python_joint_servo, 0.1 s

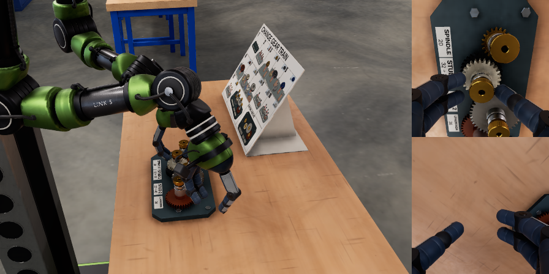R joints 15 -17 121 -19 -69 -150, 391 -340 162, 0 0 -100, -72 69 0, 38, tips 0 -28 145, 12 27 146, -12 27 146. L joints -55 -10 102 -32 -68 -123, 330 -47 82, -1 -1 -100, 100 -7 -1, 34, tips 0 26 145, 12 -25 146, -12 -25 146. Torso joints 845. Base. Camera 327 -951 698, 8 84 -53, 99 -10 -2
right.servo_j([0.264, -0.297, 2.120, -0.334, -1.204, -2.624])
right.gripper.move(0.038)
right.move_thumb(0.000, -0.028, 0.145)
right.move_index(0.012, 0.027, 0.146)
right.move_middle(-0.012, 0.027, 0.146)
left.servo_j([-0.967, -0.172, 1.781, -0.562, -1.186, -2.145])
left.gripper.move(0.034)
left.move_thumb(0.000, 0.026, 0.145)
left.move_index(0.012, -0.025, 0.146)
left.move_middle(-0.012, -0.025, 0.146)
torso.move(0.845)
base.move(0.000, 0.000, 0.000)

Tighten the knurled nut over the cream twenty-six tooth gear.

right.move_index(0.012, 0.026, 0.146)
left.servo_j([-1.008, -0.094, 1.706, -0.685, -1.474, -1.752])
